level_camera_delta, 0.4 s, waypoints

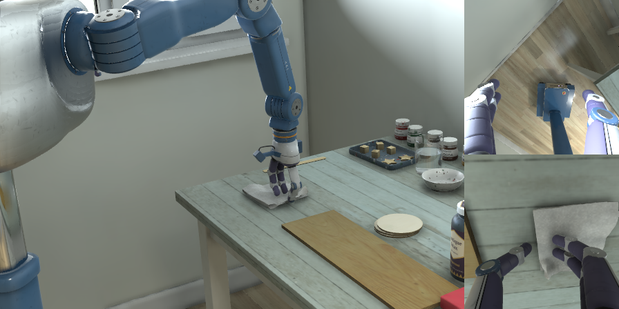R 80 728 1700, -3 100 6, -45 -7 89, 32, tips 0 -24 145, 12 25 147, -12 25 146. L -484 452 2031, 0 100 0, 95 0 -31, 126, tips 0 75 145, 12 -74 147, -12 -74 147. Camera 759, -3 34 94, 100 8 0

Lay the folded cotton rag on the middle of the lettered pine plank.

R500516499500500500499t500499500i500500500m500500500 L500501501500500500500
